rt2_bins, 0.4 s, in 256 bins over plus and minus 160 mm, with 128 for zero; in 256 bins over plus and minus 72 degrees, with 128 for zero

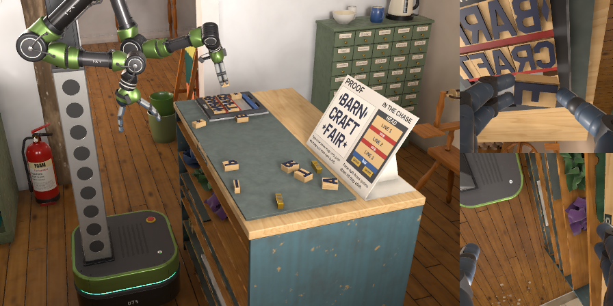R 108 -226 96, 27 -3 -96, 96 -11 27, 126, tips 0 -75 146, 12 74 147, -12 74 147. L 524 70 124, 23 -10 -97, 26 97 -4, 45, tips 0 31 145, 12 -31 147, -12 -32 146. Base. Camera -58 -1988 876, 25 85 -47, 96 -29 -1

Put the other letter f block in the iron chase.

0 128 128 128 128 128 128 0 128 128 128 128 128 128 128 128 128 146 123 118 136 141 81 194 128 128 128 128 128 128 128 128 128 128 128 128
